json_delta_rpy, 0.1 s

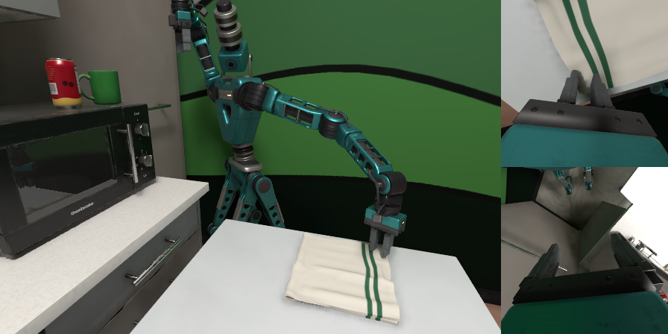R 281 34 1362, 0 0 -100, 0 100 0, 94. L -86 739 772, 0 0 -100, 21 -98 0, 26. Camera 573 1191 1259, -43 -85 -31, -89 45 0

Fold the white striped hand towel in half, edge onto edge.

{"left": {"position": {"x": 0.1, "y": 0.1, "z": -4.8}, "rotation": {"roll": -0.1, "pitch": 0.0, "yaw": -0.5}}}
